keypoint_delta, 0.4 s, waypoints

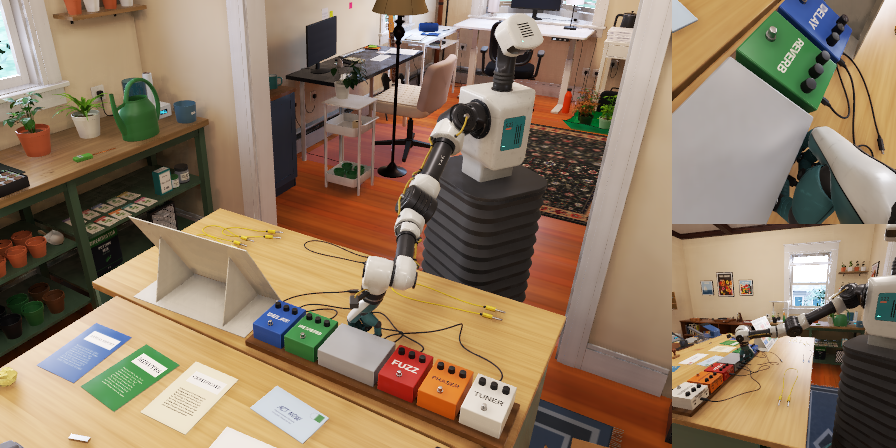R 94 1018 1204, 38 89 -24, -73 45 52, 0, tips 17 35 106, 19 56 109, 6 45 63, -10 43 56, -22 42 51. Base. Camera 1051, 0 48 88, 100 0 0

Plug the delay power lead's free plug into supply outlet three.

R502500502497503503503499499t500502499i500497498m500500505r500499504l501498503 B500500500
